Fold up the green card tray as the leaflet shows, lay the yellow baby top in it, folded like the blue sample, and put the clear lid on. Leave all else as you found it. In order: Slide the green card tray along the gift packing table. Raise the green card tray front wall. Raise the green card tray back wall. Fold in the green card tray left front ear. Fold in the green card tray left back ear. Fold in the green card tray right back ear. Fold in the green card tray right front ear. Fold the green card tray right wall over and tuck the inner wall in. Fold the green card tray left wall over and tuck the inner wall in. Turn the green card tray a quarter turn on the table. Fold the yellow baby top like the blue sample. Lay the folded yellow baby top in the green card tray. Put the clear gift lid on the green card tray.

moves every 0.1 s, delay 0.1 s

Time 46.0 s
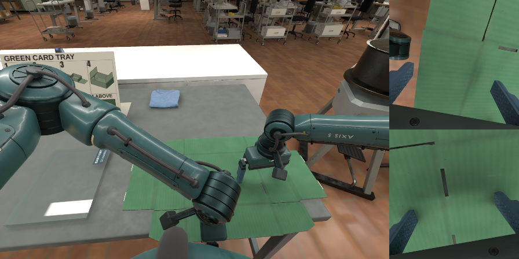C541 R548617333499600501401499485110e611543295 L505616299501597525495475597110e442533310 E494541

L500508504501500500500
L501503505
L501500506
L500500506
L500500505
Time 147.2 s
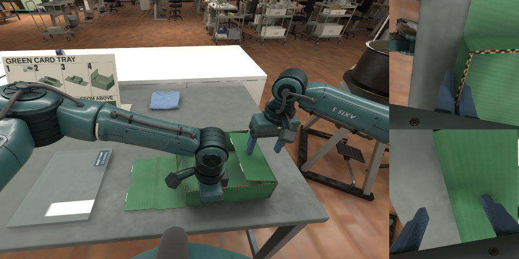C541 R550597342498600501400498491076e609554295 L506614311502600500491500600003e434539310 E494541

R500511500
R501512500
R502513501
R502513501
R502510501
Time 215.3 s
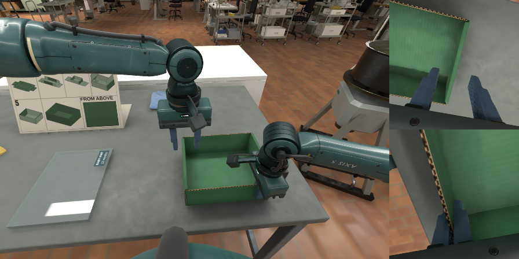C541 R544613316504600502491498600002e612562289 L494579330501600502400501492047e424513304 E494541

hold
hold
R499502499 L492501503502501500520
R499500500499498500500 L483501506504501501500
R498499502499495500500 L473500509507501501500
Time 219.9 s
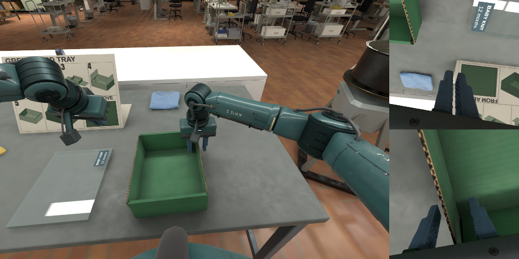C541 R501613360498600503401499490040e565558317 L431578353496584554400494502006e378518275 E494541

R500468501
R501460500
R505459496
R510464491
R520474485
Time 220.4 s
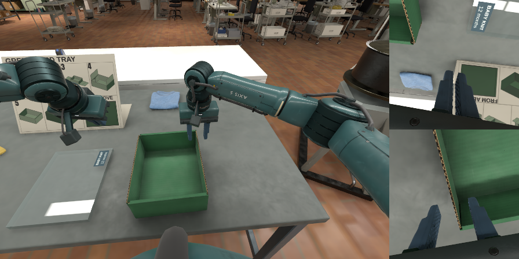C541 R502594359498600504401499490040e568549318 L431578353496584554400494502006e378518275 E494541

R530484479499501499500
R536489475
R537489474
R535489474498500500500e539490485
R535490475498501500500e536486484
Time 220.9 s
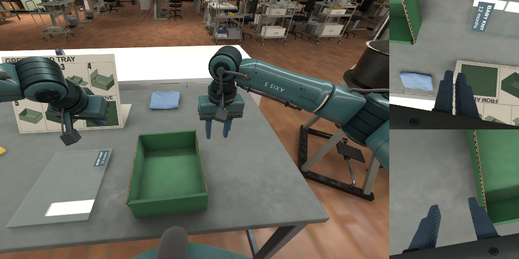C541 R517586348499600503400499490040e584547314 L431578353496584554400494502006e378518275 E494541

R535490476498501499500
R536490475
R529492479
R521494484499501500500
R510497492
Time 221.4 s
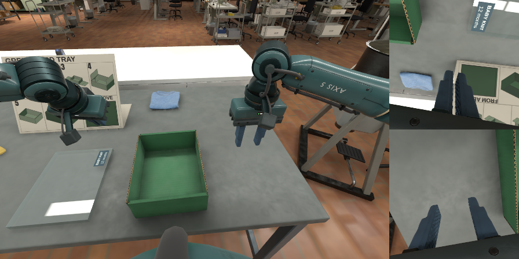C541 R536581334499600502400499491040e604543302 L431578353496584554400494502006e378518275 E494541

hold
R500500500
hold
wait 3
L500500499
hold
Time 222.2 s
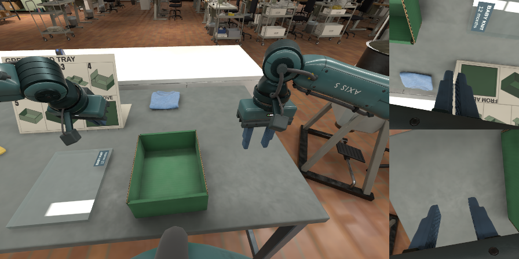C541 R537580333499600501400499492040e604542301 L431578353496584554400494502006e378518275 E494541

hold
hold
E507500
E526501
E555501
E588502
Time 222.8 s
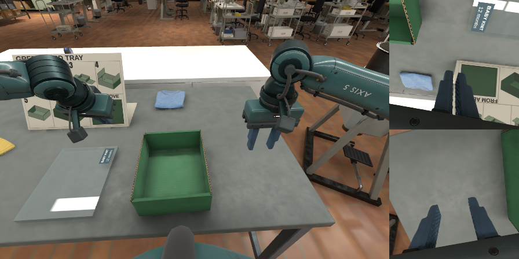C541 R546580329499600501400499501040e610542291 L442578358501584554401494511006e382517286 E500541

E617502
E639503
E652503
E655504
E646503
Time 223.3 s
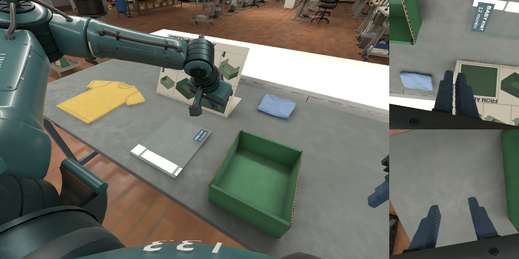C542 R598580273500600501426499567040e621542202 L539578363537584540432494574006e446517348 E541542

E628503
E602502
E568502
hold
hold
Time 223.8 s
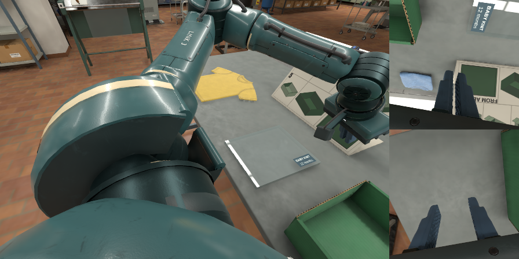C543 R605580219501600501468499595040e591542146 L597577327552584517477494597006e509517359 E570543

hold
hold
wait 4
B500502500
B500504500
B500505500
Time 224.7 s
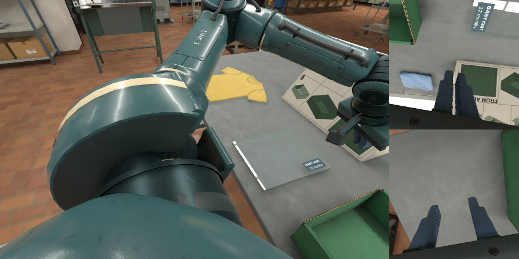C543 R604580216500600501471499596040e588542144 L600577324552584516480494598006e513517359 E572543

R500500500 B500506500
B500508500
B501510500
B501512500
B501514500
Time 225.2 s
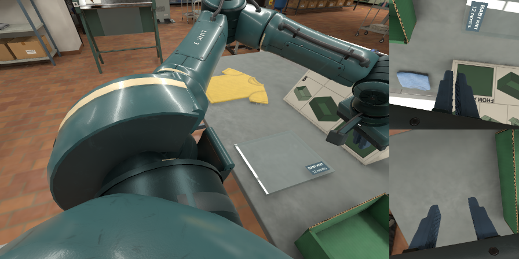C543 R604580216501600501471499596040e588542144 L600577323552584516480494598006e513517359 E572543

B500515500
B500516500
B501518500
B501520500
B501521500
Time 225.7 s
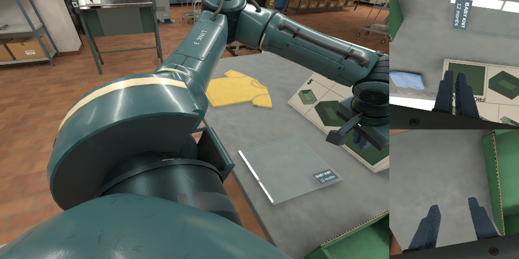C543 R604580216501600501471499596040e588542144 L600577323552584516480494598006e513517360 E572543

B501523501
R500500500 B501524501
B501525500
B501526500
B502528500
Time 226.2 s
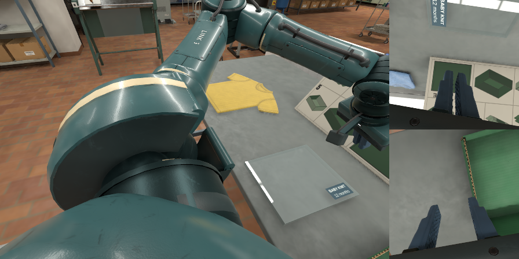C543 R604580216501600501471499596040e588542143 L600577323552584516480494598006e513517358 E572543

B502530500
B501531500
B501532500
B501532500
B502533500
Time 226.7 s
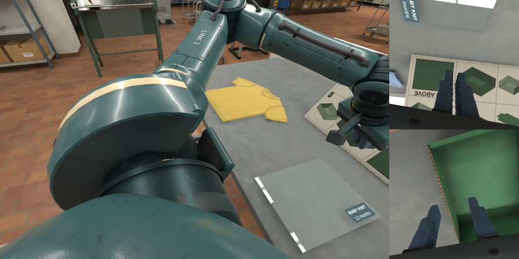C543 R604580216501600501471499596040e588542145 L600577323552584516480494598006e513517360 E572543

B502535501
B502536501
B501536500
B501537500
B502538500
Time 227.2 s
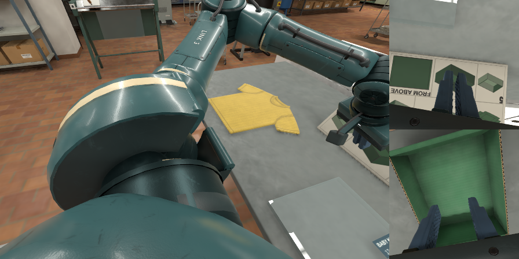C543 R604580216501600501471499596040e588542143 L600577323552584516480494598006e513517358 E572543

B502539500
B502539500
B502540501
B502541501
B502540500
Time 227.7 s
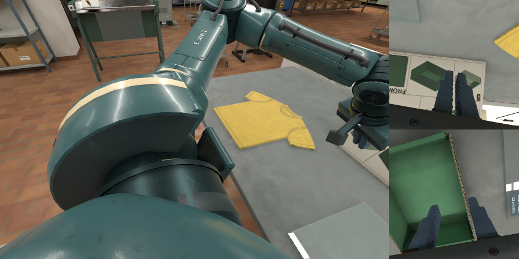C543 R604580216501600501471499596040e588542146 L600577324552584516480494598006e512517361 E572543

B502540500
B502541500
B502541500
B502542500
B502542500
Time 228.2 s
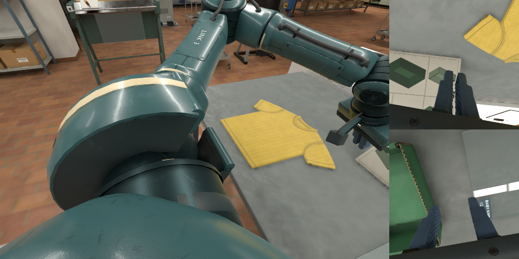C543 R604580216501600501471499596040e587542146 L600577323552584516480494598006e512517361 E572543

B502541501
B501541501
B501542500
B502542500
B502541500
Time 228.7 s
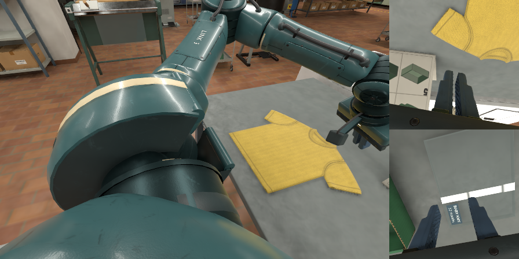C543 R604580216501600501471499596040e588542146 L600577323552584516480494598006e512517361 E572543

L501500500 B502540500
B502539500
B502539501
B502538501
B502538500
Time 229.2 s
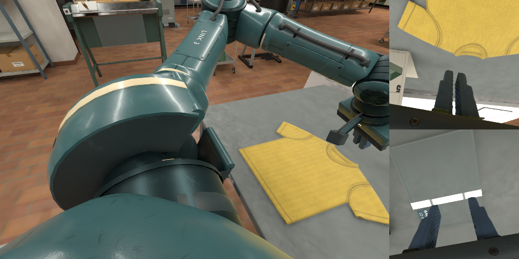C543 R604580216501600501471499596040e588542145 L600577323552584516480494598006e512517360 E572543

B502537500
B501537500
B501536500
B502535500
B502533500
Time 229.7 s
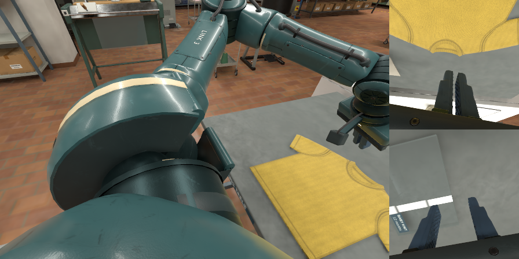C543 R604580216501600501471499596040e588542143 L600577323552584516480494598006e513517358 E572543

B501533500
B501531501
B501530501
B502529500
B502528500
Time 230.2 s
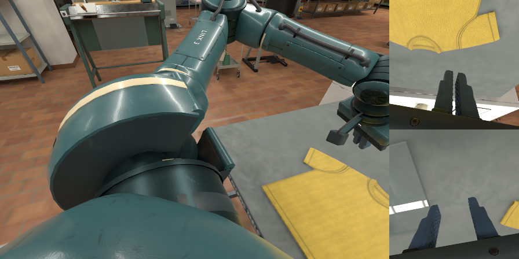C543 R604580216501600501471499596040e588542143 L600577323552584516480494598006e513517358 E572543

B501527500
B501526500
B501524500
B501523500
B501521500
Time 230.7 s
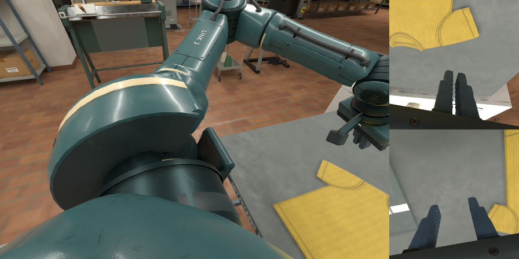C543 R604580216501600501471499596040e588542144 L600577323552584516480494598006e513517359 E572543

B501519500
B501518500
B501517500
B501515500
B500513500
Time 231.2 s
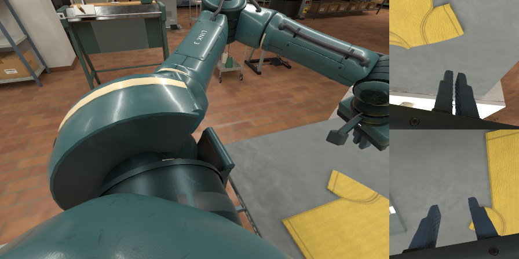C543 R604580216501600501471499596040e588542144 L600577323552584516480494598006e513517359 E572543

B500512500
B500510501
B501508501
B501507500
B500505499
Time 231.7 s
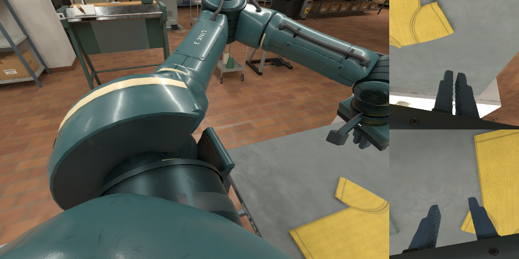C543 R604580216501600501471499596040e588542143 L600577323552584516480494598006e513517358 E572543

B500503500
hold
hold
hold
hold
